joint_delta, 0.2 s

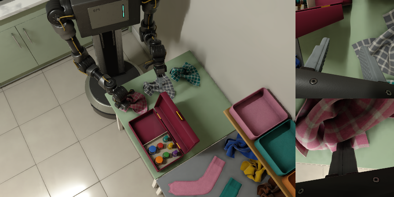R joints 15 -7 -27 84 0 -101 -94, 465 -55 15, 0 0 -100, 85 53 0, 0. L joints -4 -2 -7 134 -3 -95 -89, 449 199 176, 57 -9 -82, -81 12 -58, 51. Torso joints 845. Base. Camera 1164 -179 1753, -37 16 -91, 32 95 3

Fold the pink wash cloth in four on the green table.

R500500500496500504500500 L501500500499500500499500 B500500500
